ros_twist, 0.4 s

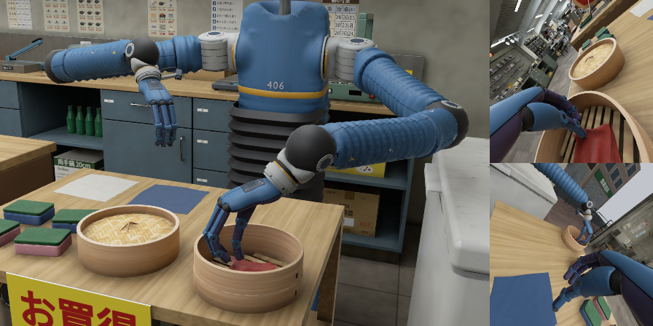R 639 -151 912, 6 6 -100, 71 70 9, 39, tips 15 14 144, 23 69 142, 6 68 142, -10 69 138. L 955 150 808, 8 -13 -99, -52 84 -15, 13, tips 15 -28 144, 23 -56 142, 6 -57 142, -10 -57 138. Camera 1718 410 1229, -91 -29 -30, -31 95 3

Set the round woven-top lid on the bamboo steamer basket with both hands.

right_twist: {linear: {x: 0.000, y: 0.001, z: 0.000}, angular: {x: 0.00, y: 0.00, z: 0.00}}
right_gripper: {position: 0.039}
right_thumb: {thumb_x: 0.000, thumb_y: 0.000, thumb_z: 0.000}
right_index: {index_x: 0.000, index_y: 0.000, index_z: 0.000}
right_middle: {middle_x: 0.000, middle_y: 0.000, middle_z: 0.000}
right_ring: {ring_x: 0.000, ring_y: 0.000, ring_z: 0.000}
left_twist: {linear: {x: -0.002, y: 0.001, z: 0.016}, angular: {x: 0.01, y: 0.01, z: 0.00}}
left_gripper: {position: 0.016}
left_thumb: {thumb_x: 0.000, thumb_y: 0.000, thumb_z: 0.000}
left_index: {index_x: 0.000, index_y: 0.000, index_z: 0.000}
left_middle: {middle_x: 0.000, middle_y: 0.000, middle_z: 0.000}
left_ring: {ring_x: 0.000, ring_y: 0.000, ring_z: 0.000}
